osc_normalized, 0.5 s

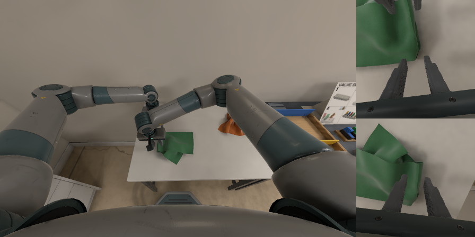R 440 120 78, 12 -5 -99, -2 100 -5, 36. L 554 126 75, -12 -5 -99, -2 100 -5, 36. Base. Head 0 52. Camera 132 1 719, 61 0 -79, 0 -100 0

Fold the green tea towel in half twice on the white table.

[-0.015, 0.009, -0.206, -0.092, 0.008, -0.001, 0.44, -0.045, 0.016, -0.194, -0.086, 0.005, -0.001, 0.43, 0.000, 0.000, 0.000, 0.000, 0.000]
